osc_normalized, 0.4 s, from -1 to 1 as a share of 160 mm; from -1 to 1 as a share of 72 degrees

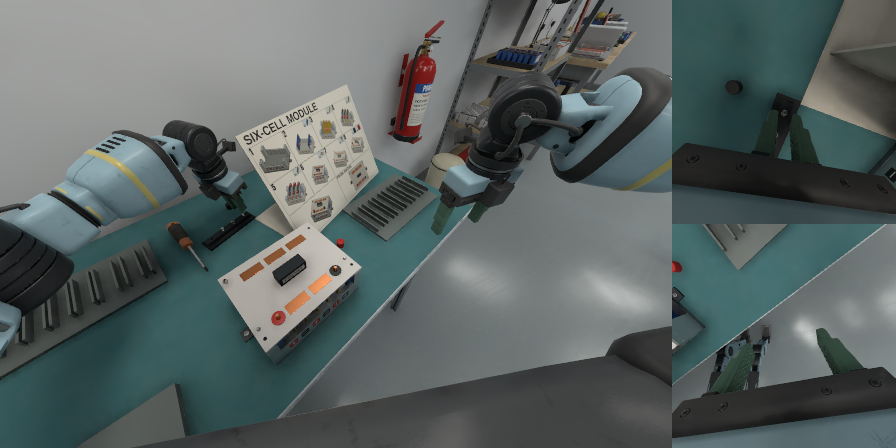R 450 -291 160, 0 0 -100, 21 -98 0, 80. L 680 186 59, 16 -11 -98, -58 -82 0, 17. Base. Head -9 47. Camera 186 -12 477, 67 -10 -73, -15 -99 0

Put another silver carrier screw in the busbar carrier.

[0.000, 0.000, 0.000, 0.000, 0.000, 0.000, -0.45, 0.005, -0.004, -0.024, -0.002, 0.004, 0.002, 0.69, 0.000, 0.000, 0.000, 0.000, 0.000]
